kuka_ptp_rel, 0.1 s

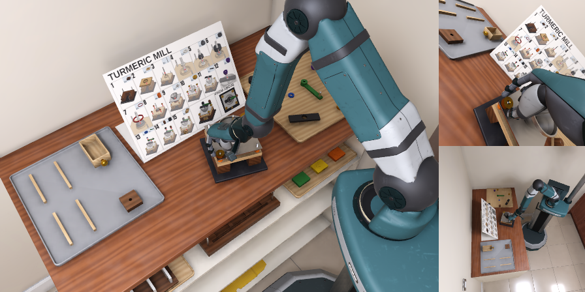R joints 50 41 130 -28 0, 362 -342 103, 0 0 -100, 64 -77 0, 4, tips 0 33 124, 31 60 126, 6 44 70. Torso joints 861. Base. Camera 430 361 1029, -6 -62 -78, -99 11 -1

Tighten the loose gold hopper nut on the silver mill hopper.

GRIP(0.0)
SET_thumb({thumb_x 3.6, thumb_y 1.3, thumb_z -0.3})
SET_index({index_x -1.9, index_y -2.8, index_z -1.1})
